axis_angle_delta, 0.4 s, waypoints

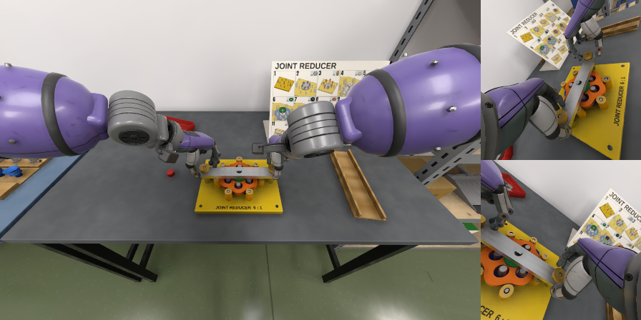R 486 -95 82, 0 0 -100, 100 0 0, 40, tips 15 19 124, 24 74 125, 6 74 125, -10 40 65. L 486 98 81, -1 1 -100, -76 65 1, 40, tips 15 -19 124, 24 -74 125, 7 -74 125, -10 -40 66. Base. Head 0 45. Camera 182 0 417, 71 0 -71, 0 -100 0

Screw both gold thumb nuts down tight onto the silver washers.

right position: 0.0 -0.1 0.0; rotation: 0.00 0.00 1.00 35.2; thumb: 0.0 0.0 0.0; index: 0.0 0.0 0.0; middle: 0.0 0.0 0.0; ring: 0.0 0.0 0.0
left position: 0.1 0.0 0.0; rotation: 0.00 -0.01 1.00 35.8; gripper: 4.0; thumb: 0.0 0.0 0.0; index: 0.0 0.0 0.0; middle: 0.0 0.0 0.0; ring: 0.0 0.0 0.0
head: 0.1 -0.1
